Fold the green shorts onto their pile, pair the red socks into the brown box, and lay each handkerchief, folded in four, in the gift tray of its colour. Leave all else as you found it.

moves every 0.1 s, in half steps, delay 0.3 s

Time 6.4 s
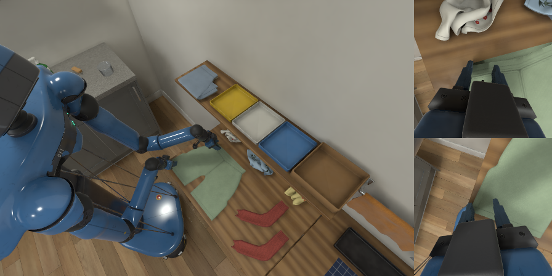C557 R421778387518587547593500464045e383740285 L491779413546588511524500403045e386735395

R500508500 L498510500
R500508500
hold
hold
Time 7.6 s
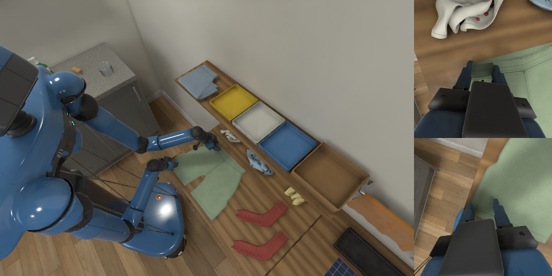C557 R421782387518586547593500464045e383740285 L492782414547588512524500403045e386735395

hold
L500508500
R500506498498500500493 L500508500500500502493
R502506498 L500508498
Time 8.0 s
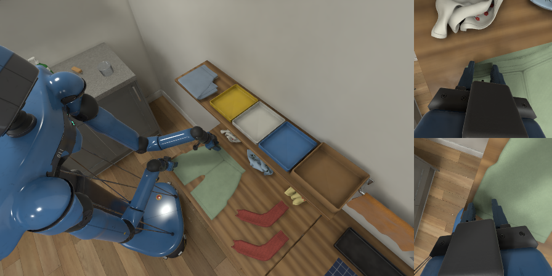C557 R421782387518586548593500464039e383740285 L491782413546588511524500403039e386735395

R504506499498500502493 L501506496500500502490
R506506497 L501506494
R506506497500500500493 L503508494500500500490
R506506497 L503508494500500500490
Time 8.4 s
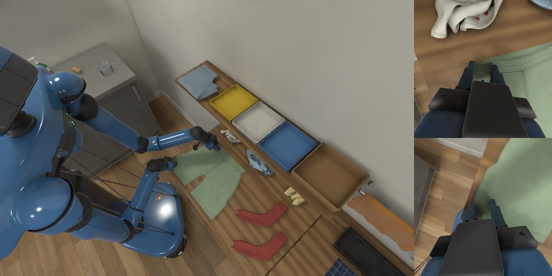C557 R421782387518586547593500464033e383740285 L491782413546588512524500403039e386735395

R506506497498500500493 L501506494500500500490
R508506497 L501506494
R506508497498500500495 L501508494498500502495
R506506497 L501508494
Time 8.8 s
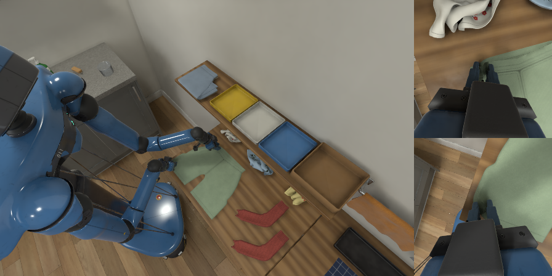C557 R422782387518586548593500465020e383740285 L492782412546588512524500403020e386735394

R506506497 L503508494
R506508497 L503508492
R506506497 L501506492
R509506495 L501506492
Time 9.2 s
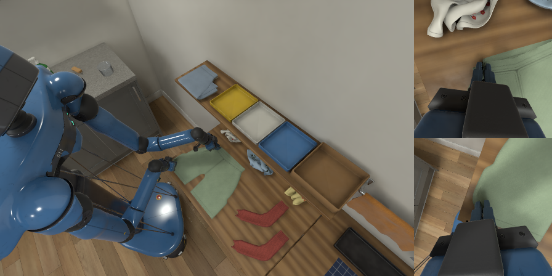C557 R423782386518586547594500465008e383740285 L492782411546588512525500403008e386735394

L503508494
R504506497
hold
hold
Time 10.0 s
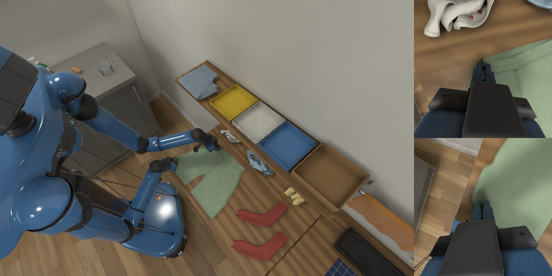C557 R425782386518586547594500465008e383740285 L492782410546588512525500403008e386735394

R507450491 L505472493
R510448487502502498500 L505468493
R514448484 L507470491
R517450480502504498500 L509472489
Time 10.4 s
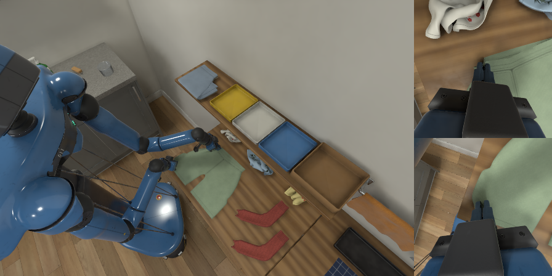C557 R426775385518586548594500465006e383740285 L493779409546588512524500403005e387735393

R521454477502506498500 L512474487500498500500
R524456473 L512476487
R524460469502504500500 L512478485500496500500
R526464467502506500500 L512480483
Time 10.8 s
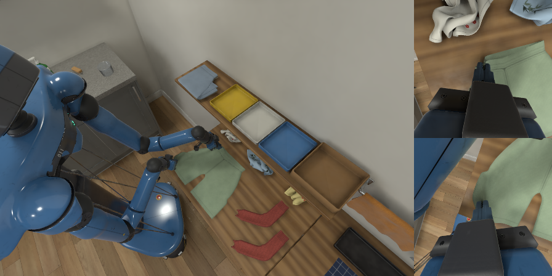C557 R429764381520585549593500462003e383740285 L495772407546588512525500403005e389734393

R529468465500508498500 L514482482500496500500
R531472464500510498500 L516484482500494500500
R533476462500512498500 L517486480500494500500
R534478458500514500500 L517488480500492500500
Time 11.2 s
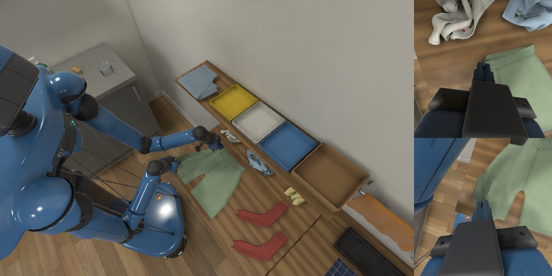C557 R435755374522584549591500459003e383740284 L497768403545588513527500404005e392733392

R534480458500516500500 L517486480500490500500
R536482458500516500500 L517490478500492500500
R538486457500516498500 L517492478500492500500
R538490457500516498500 L519492480500492500500
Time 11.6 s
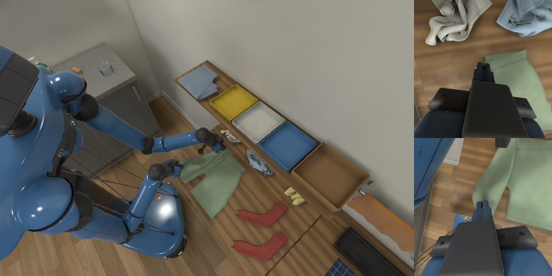C557 R442750365527584547587500450003e382740284 L501765399544588515533500405005e397731390

R536492456500516500500 L519496478500492500500
R536496454500516500500 L517498478500490500500
R536502454500516500500 L517500478500490500500
R536504454500516500500 L517502478500492500500
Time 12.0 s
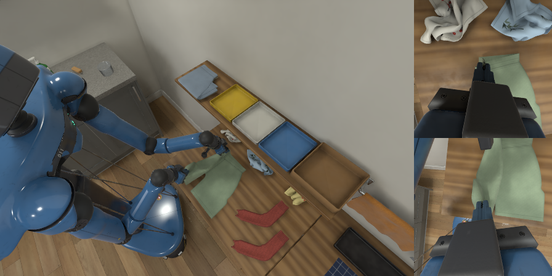C557 R451747355533583544580500441003e381740284 L505763395543588518538500408005e401728388

R536508454498514500500 L517504478500492500500
R536512456498514500500 L517504480498492498500
R536514456498516500500 L517506480498492498500
R534516456498516500500 L517508480500490500500
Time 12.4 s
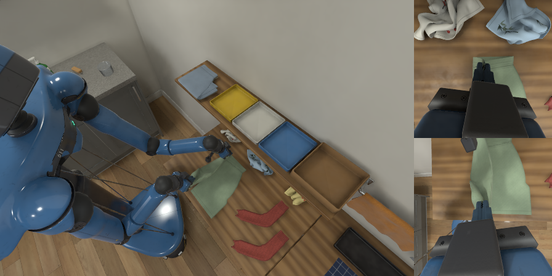C557 R459747345537583541573501432003e380740283 L509764390542589521545500411005e406726386

R532518458500516500500 L515508480500490500500
R532522458500518500500 L515508480500490500500
R531528460498518502500 L514514482500490500500
R531532462498518502500 L514516482500492500500
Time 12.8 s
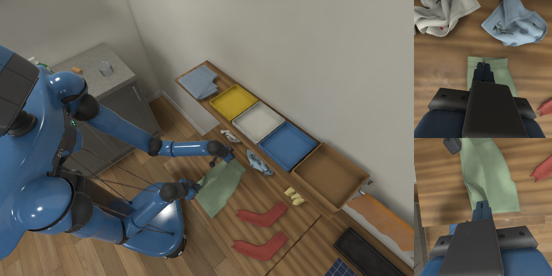C557 R467751336541584536565500424003e380740284 L513765385540588524551500414005e410723383

R527534465498516502500 L512518485500492500500
R522538469498516502500 L510518485500490500500
R520544472498518502500 L508524487500490500500
R518548474498518502500 L508524489500490498500
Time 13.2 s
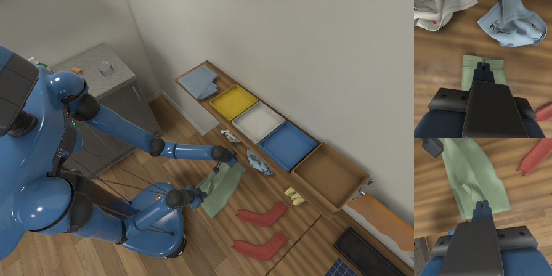C557 R474757327544585529554501416003e379740284 L516768381539588526557500418005e414719380

R515550478498518502500 L505526493500490498500
R513550481498520502500 L505526493500490500500
R508548487500518502500 L505526495500490500500
R505546491500514502500 L503522496500490500500
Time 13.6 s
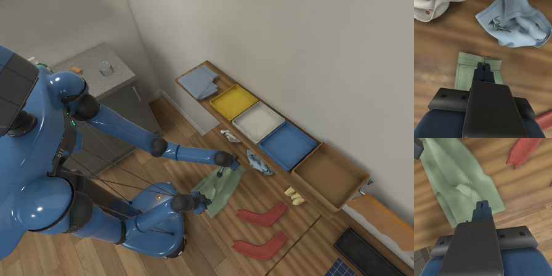C557 R478768321546586522543500410003e378740284 L518774378537588529563500422005e418715378

R503534492500512502500 L500518498
R501522496500508502500 L500510500500496500500
L498506502
R498504500
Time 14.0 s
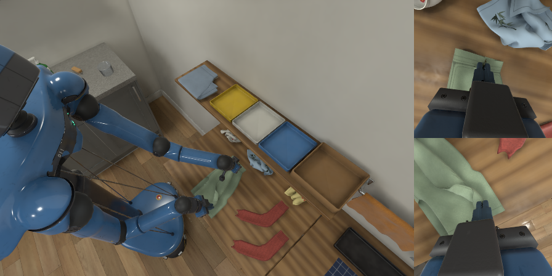C557 R480778318547587516532500405003e378740284 L519779377534588532568500427005e422711376

hold
hold
hold
R501502496496500499514 L503500496498502498514
R503502492492500499516 L507500493494504497500
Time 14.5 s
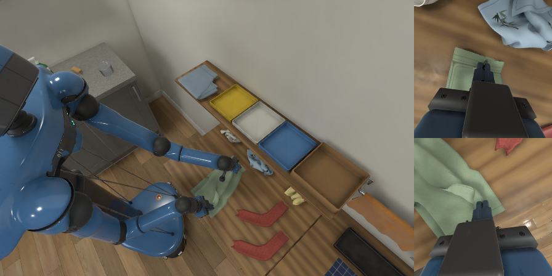C557 R480780318547587515529501404003e377740284 L519780377534588532569500428005e423710375

R506502487490500499500 L509498489493508495500
R507500481488500496500 L514498486491512493500
R509498479486500496500 L516498482489512491500
R509496479486500496505 L518496482489512491505
R511498477486500496500 L516498482489512492500
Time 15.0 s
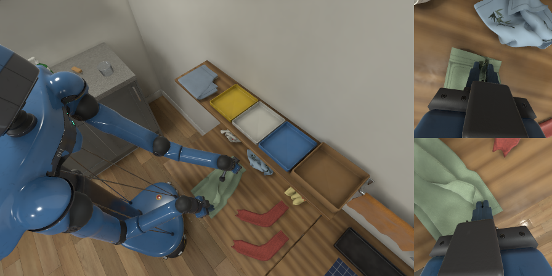C557 R481780316548587511529496404010e378740284 L520780376537588528567496426019e422711376

R511500477486500496500 L516498482491512493500
R511500479 L516498484493510495500
R511500481496500499500 L514500486496508497500
R511500481 L514500484498508498500
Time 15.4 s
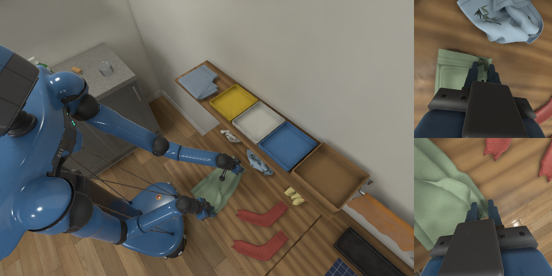C557 R483779312551586502529486405024e378740284 L524779372545588517559486421024e421713377

R509500481498500498500 L514500482498508498500
R509500481498500498500 L514500484498508500500
R511500479 L512500485498508500500
R513500481498500500500 L514500488498508498500
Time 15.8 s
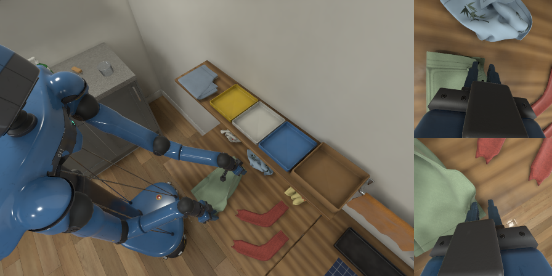C557 R485779307552586499529481406024e379740284 L527780369548587511553482417024e422711377

R513500481 L510500487498508498500
R512496485500500500500 L505496491500508500500
R510490487504500501500 L501492494504508503500
R507486491 L497486496504504503500
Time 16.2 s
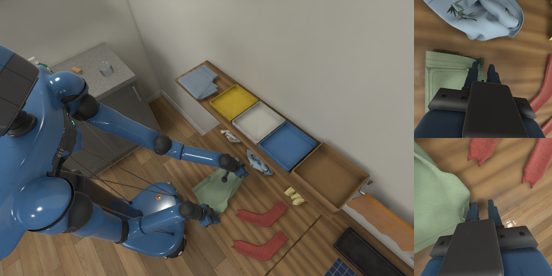C557 R488780303553585498529480406024e380740285 L530780365549587507548480414024e425707376

R507482493504500501500 L495482495504502503500
R505480495504500503500 L492482497504502503500
R503480496504500503500 L492480497504502501500
R503478496504500501500 L493480495504502501500
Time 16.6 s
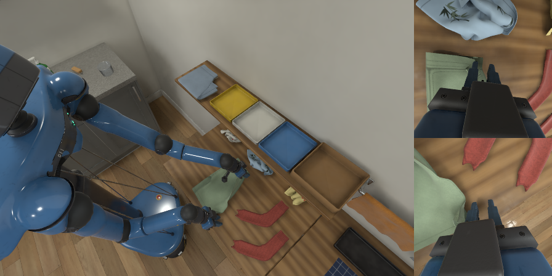C557 R490778300552585499529482406024e382740285 L530778364549587506543482412024e426707376

R502478498504500501500 L493480495504502503500
R502480498 L492480497
R502480498502500500500 L492480497502502500500
R500480500504500501500 L493482495504502501500
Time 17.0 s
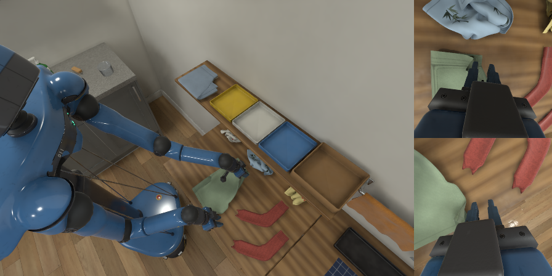C557 R491773299551586502529485406024e383740286 L529774363548587508542485411024e424709375

R500480500 L493482495
R500482500502500502500 L493482495502500502500
R500484500502500502500 L492482497
R500486500502500500500 L494486497502502500500
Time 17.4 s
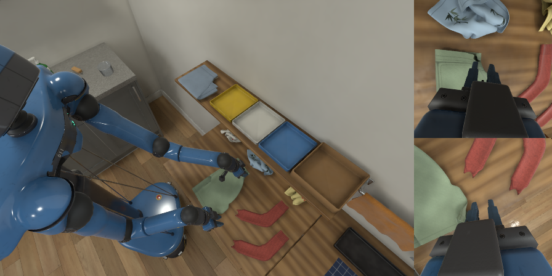C557 R491769299551586504529487405024e385740286 L527769362547588509541487410024e422711375

R500490500 L496492497
hold
hold
hold
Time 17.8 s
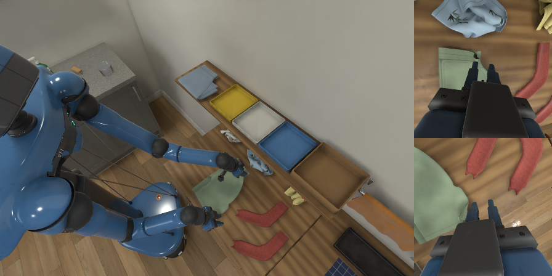C557 R491766299550586505529489405024e386740286 L526766361547588510541489409024e421712374

R502500502500496500500 L496500499500502500500
R503500504500490502504 L490500501502506502504
R507500509497482504500 L482500502502512502500
R510500513495476505500 L476500501502518502500
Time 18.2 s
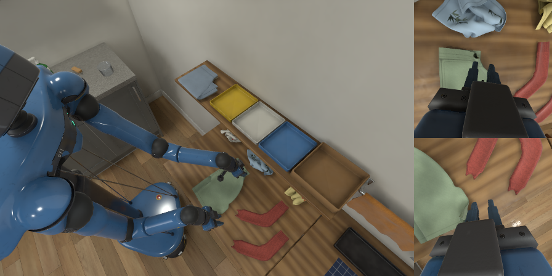C557 R491765299550586506530489405024e387740286 L525765361547588510540489409024e421712374

R512500516495472505500 L474500499501520504500
R512500516497470506506 L474500501501522504506
R510500517497468508500 L472502500501522504500
R508500519495468507500 L472502500501522504500
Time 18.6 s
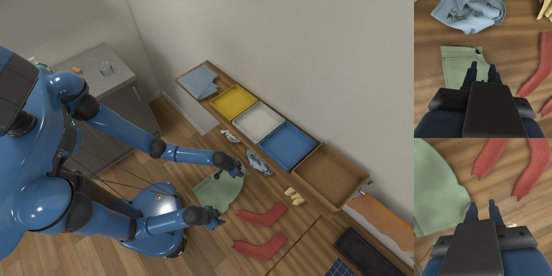C557 R493765301546588511544488411028e390740287 L521765361546589506530491405028e417716376

R510500519495468507500 L474502499501522504500
R510500519495468505506 L474502499503522504506
R508502519497470506500 L474502499503522504500
R508502519497470508500 L474502499501522504500
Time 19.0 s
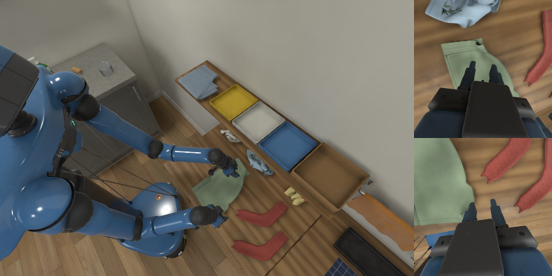C557 R495765305538591518565488425034e397739287 L515766361544590500514493401034e412720378

R508502519495468507500 L476502497501522504500
R507502521495468505507 L476502499501522504507
R507502521495468505500 L476504499501520504500
R505502521495470507500 L476502499503520504500
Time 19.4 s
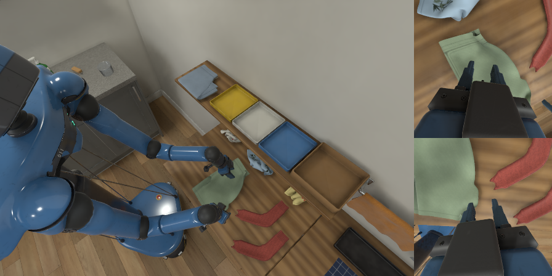C557 R497766309528593524581490443040e405737288 L509766360540591494497495400040e409723379

R503502521497470508500 L478500497503522504500
R505502521497468506506 L478504499501522504506
R505500521495468505500 L478504497501522504500
R505500521495470507500 L478504497501522504500
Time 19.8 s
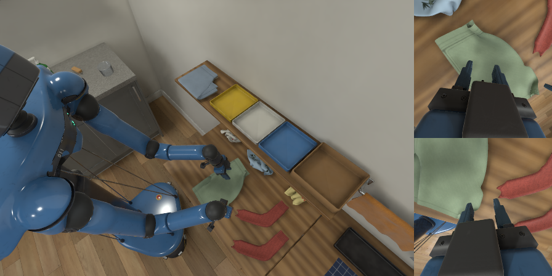C557 R499767314517595526593493464047e412735289 L504767360536593490481497402047e406725381

R505502521495470507500 L478504497501522504500
R505502521495468505507 L478506497501522504507
R505502521497468506500 L480504495501522504500
R505504521497470506500 L480504495503522504500
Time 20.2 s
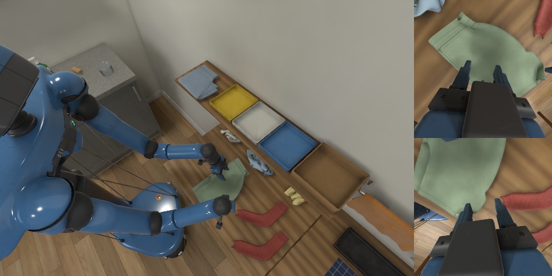C557 R500767319506596525599497488053e419732291 L499768359531594485465497406053e404726382

R505506521499470504500 L480506495504524503500
R507508523502468502505 L482510496502524500504
R505512525504468501500 L482514498500524500500
R503516527506468501500 L482516498500526500500
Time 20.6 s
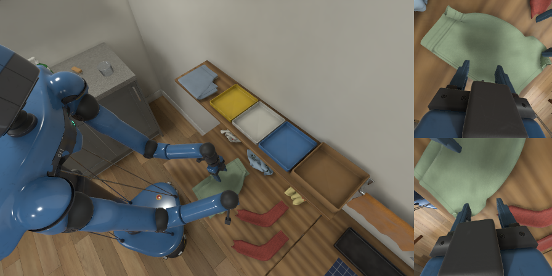C557 R501768323496597523599501512060e426729294 L495769359526595482449498414060e403727382

R503522527506468501500 L484520496500526498500
R503524527506470501500 L486522496502526498500
R501524526504472501500 L486522496502524498500
R501522524504474501505 L488520496500522498506
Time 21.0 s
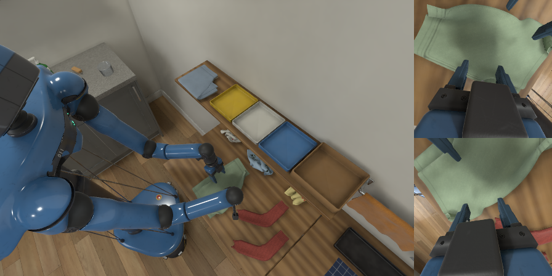C557 R502771329489596525593502536065e431726296 L491772358522595478433498425064e401729383

R502516518504480501500 L492514497500516500500
R502508512502486500500 L494508499500510500500
R501504506 L496504497500506500500
hold
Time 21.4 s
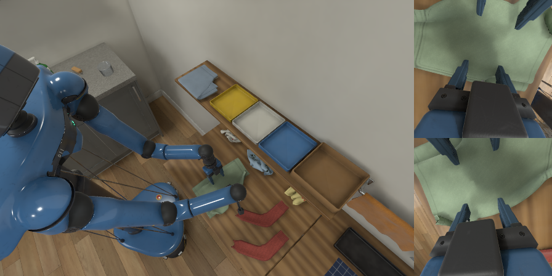C557 R503777335483595525583501555065e435723299 L489777357519595475421500438064e399730384

hold
hold
hold
hold
R498504500 L500502500
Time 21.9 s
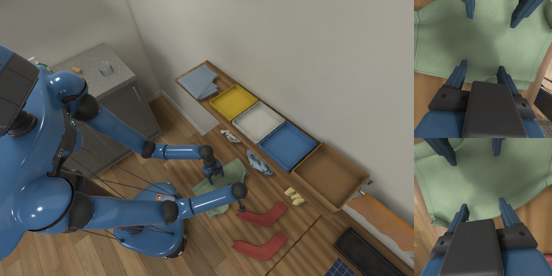C557 R503778336481595525581501559070e437721300 L488778357518595475419500441070e399729384

R498510500 L500510500
R500514498 L500514500
R500516498 L500516498
R500514500 L500514498
R500510500 L498510500
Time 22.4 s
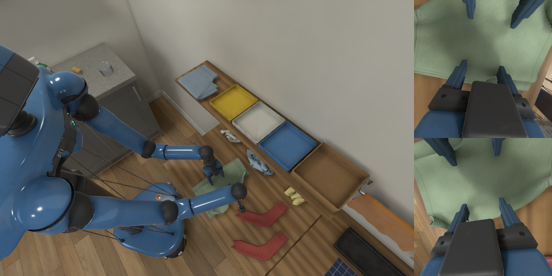C557 R503779336482595525581501558070e437722300 L488779357518595475419500441070e399729384

R500506500 L498508500
R500506500 L500508500
R500508500 L500508500
R500508500 L498510500
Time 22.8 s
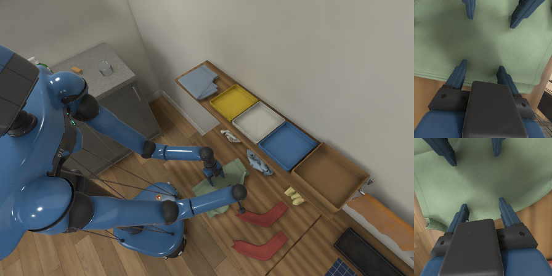C557 R503782336481595525581501558070e437721300 L488782356518595475419500441070e399730384

R500508500
L500508500
R500510500500500500493 L500510500500500502493
hold
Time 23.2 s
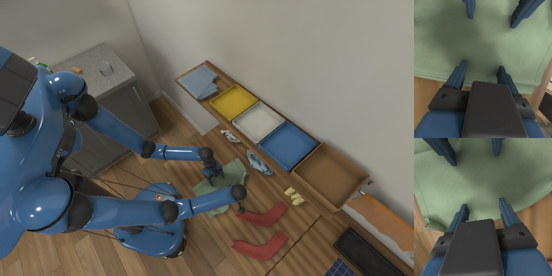C557 R503782336482595525581500558070e437721300 L488782356519595475419500441070e399729384

R498508500
hold
R500510500502500500497
hold
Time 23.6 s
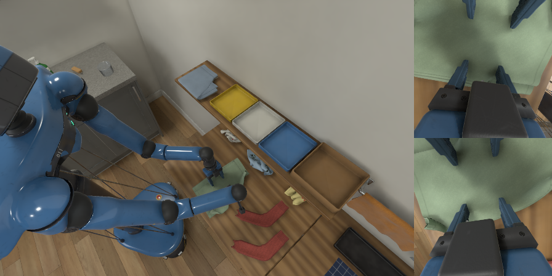C557 R503782336482595524581500558068e437721300 L488782356518595474419500441064e399729384

R500508500500500500495 L500508500500500500492
hold
R502510502500500500497 L500510500
hold
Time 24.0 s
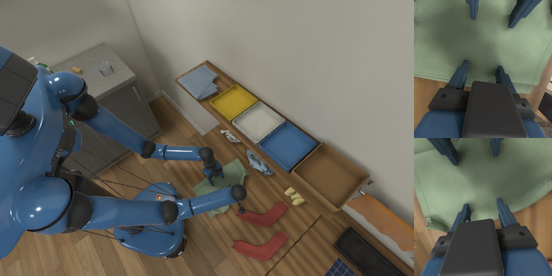C557 R503782335482595525581500558057e437721300 L488782356519595474419500441058e399729384

R500508500502500500494 L500510500502500502493
hold
hold
L500510500500500500500
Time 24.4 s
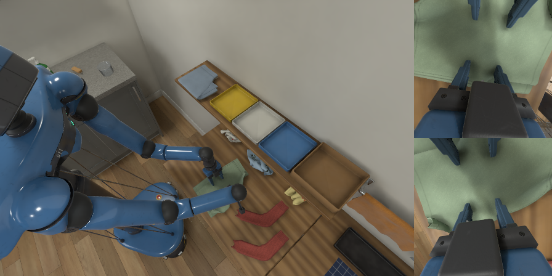C557 R503782336482595524581500558050e437721300 L488782356519595475419500441051e399730384

R500510500500500500493 L500508502500500500492
hold
L500510500
hold
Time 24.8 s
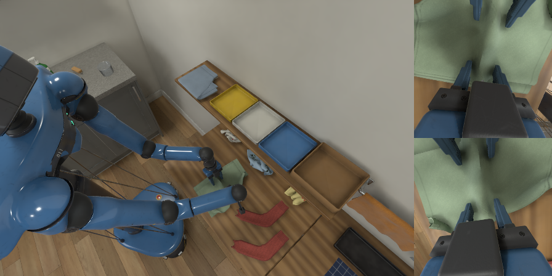C557 R503782335482595525581500558044e437721300 L488782356519595475419500441044e399729384

R500508500500500500492 L500510502500500500492
hold
hold
R500510500
R500510500500500500493 L500510500500500502493
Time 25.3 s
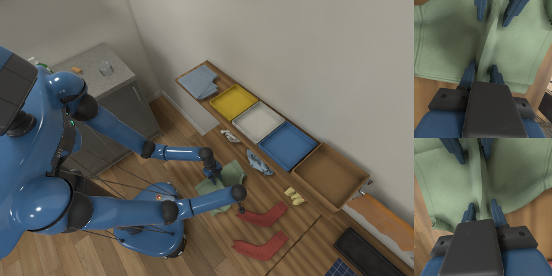C557 R503782335482595525581500558036e437721300 L488782356519595475419500441035e399730384

hold
R500510502500500500497
hold
R500508500500500500494 L500510502502500500492
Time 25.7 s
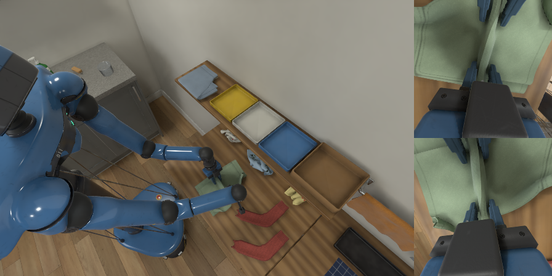C557 R503782335482595525581500558029e437721300 L488782356519595474419500441029e399730384

hold
R500510500 L498510500
L498510500500500502500
R500508500502500502492 L498510500500500502492
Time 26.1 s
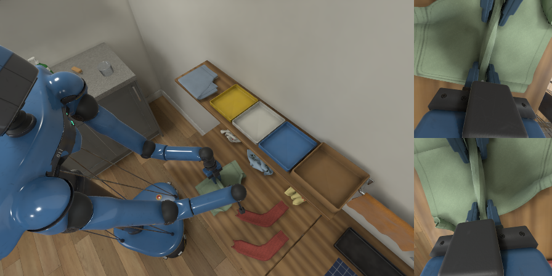C557 R503782335482595524581500559022e437721300 L488782356519595475419501441022e399730384

hold
R500510500500500500500
hold
R500508500500500500492 L500510502500500502492
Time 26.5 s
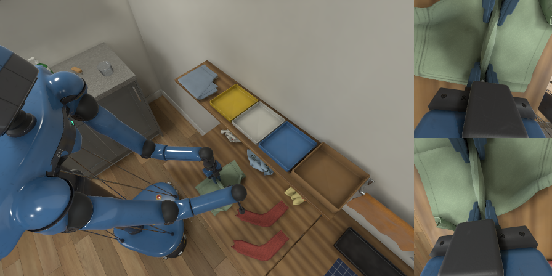C557 R503782335482595525581500558016e437721300 L488782356519595475419500441017e399730384

hold
R500510500
hold
R500510500500500500494 L498512502500500502494
